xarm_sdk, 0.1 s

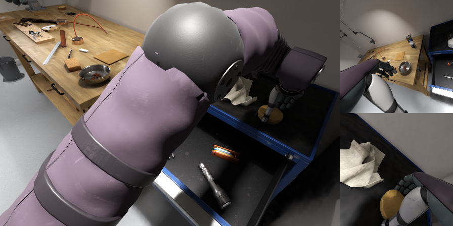R 513 -761 982, 0 0 -100, 75 -66 0, 80, tips 15 -4 142, 21 89 141, 4 93 141, -12 97 136, -27 99 121. L 487 -53 1307, 0 0 -100, -100 0 0, 114, tips 15 24 137, 21 -109 141, 4 -109 141, -13 -110 136, -28 -111 118. Camera 64 -386 1397, 73 -3 -68, -3 -100 2
right.set_servo_cartesian([512.8, -760.6, 982.4, -179.9, -0.1, 48.6])
right.set_gripper_position(597)
right.move_thumb(15.5, -4.2, 142.0)
right.move_index(20.9, 89.3, 140.7)
right.move_middle(3.9, 92.6, 140.6)
right.move_ring(-12.4, 96.5, 135.9)
right.move_little(-27.1, 99.1, 120.7)
left.set_servo_cartesian([486.9, -53.4, 1307.4, 179.9, 0.0, -89.9])
left.set_gripper_position(850)
left.move_thumb(15.1, 24.4, 137.4)
left.move_index(21.0, -109.2, 140.6)
left.move_middle(4.0, -109.3, 140.5)
left.move_ring(-12.5, -110.0, 135.9)
left.move_little(-28.1, -111.1, 118.1)

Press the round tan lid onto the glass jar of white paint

right.set_servo_cartesian([512.5, -760.4, 982.7, -179.9, -0.1, 48.6])
right.set_gripper_position(684)
right.move_thumb(15.4, -11.3, 139.3)
right.move_index(20.9, 95.5, 140.6)
right.move_middle(3.8, 95.9, 140.6)
right.move_ring(-12.4, 97.0, 135.9)
left.set_servo_cartesian([487.0, -53.4, 1307.3, 179.9, 0.0, -89.9])
